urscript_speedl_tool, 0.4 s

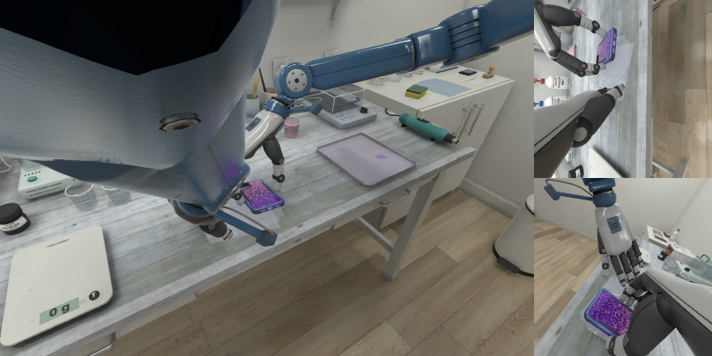R -22 456 547, 9 98 -20, -91 0 -42, 80, tips 21 15 177, 29 116 178, 6 116 178, -17 113 173, -40 113 155. L -172 467 340, -52 81 -27, -7 -35 -93, 41, tips 79 -148 105, 38 -203 138, 6 -218 144, -25 -206 138, -57 -175 121. Camera 507, 0 61 80, 100 0 0

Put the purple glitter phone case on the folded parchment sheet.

speedl(in_tool([0.006, 0.020, -0.003, -0.02, -0.47, 0.05]), a=5) # right
rq_move(133) # right
set_thumb([0.000, 0.000, 0.000]) # right
set_index([0.000, 0.000, 0.000]) # right
set_middle([0.000, 0.000, 0.000]) # right
set_ring([0.000, 0.000, 0.000]) # right
set_little([0.000, 0.000, 0.000]) # right
speedl(in_tool([0.000, 0.000, 0.000, 0.00, 0.00, 0.00]), a=5) # left
rq_move(181) # left
set_thumb([0.000, 0.000, 0.000]) # left
set_index([0.002, 0.000, 0.000]) # left
set_middle([0.000, 0.000, 0.000]) # left
set_ring([0.000, 0.000, 0.000]) # left
set_little([0.000, 0.000, 0.000]) # left
